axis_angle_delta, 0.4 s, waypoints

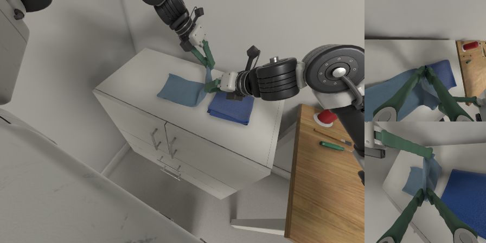R 627 134 901, 35 66 -67, 56 -72 -42, 3. L 743 183 914, 30 -52 -80, -34 -84 42, 3. Camera 222 33 1276, 50 26 -83, 47 -88 0

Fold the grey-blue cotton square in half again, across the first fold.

right position: -1.5 4.8 0.4; gripper: 0.6
left position: -1.3 5.0 -0.2; rotation: -0.48 0.84 -0.27 1.4; gripper: 0.2
